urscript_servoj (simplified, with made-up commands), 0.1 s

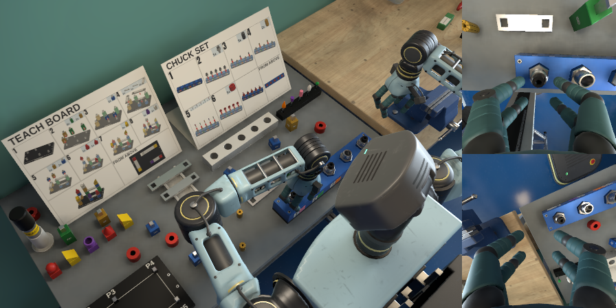R joints 85 109 -72 117 97 -102 -59, 308 -487 191, 0 -1 -100, 38 93 0, 44, tips 19 -30 131, 19 30 131, -19 29 131, -19 -30 131. L joints 79 -5 -87 98 -100 95 15, 297 -122 87, 0 0 -100, 3 -100 0, 41, tips 19 29 131, 19 -29 131, -19 -27 131, -19 27 131. Torso joints 725. Base. Camera -24 393 1119, 44 -37 -82, -64 -77 0
right: servoj([1.4892, 1.9008, -1.2486, 2.0462, 1.7006, -1.7738, -1.0238])
right: rq_move(156)
right: set_thumb([0.019, -0.030, 0.131])
right: set_index([0.019, 0.030, 0.131])
right: set_middle([-0.019, 0.029, 0.131])
right: set_ring([-0.019, -0.030, 0.131])
left: servoj([1.3844, -0.0922, -1.5189, 1.7177, -1.7475, 1.6607, 0.2608])
left: rq_move(161)
left: set_thumb([0.019, 0.029, 0.131])
left: set_index([0.019, -0.029, 0.131])
left: set_middle([-0.019, -0.027, 0.131])
left: set_ring([-0.019, 0.027, 0.131])
set_torso([0.725])
set_base([0.000, 0.000, 0.0000])

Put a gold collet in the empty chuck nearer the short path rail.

right: set_middle([-0.019, 0.030, 0.131])
left: servoj([1.3926, -0.0917, -1.5079, 1.7185, -1.7380, 1.6696, 0.2598])
left: rq_move(162)
set_base([0.000, 0.000, -0.0001])
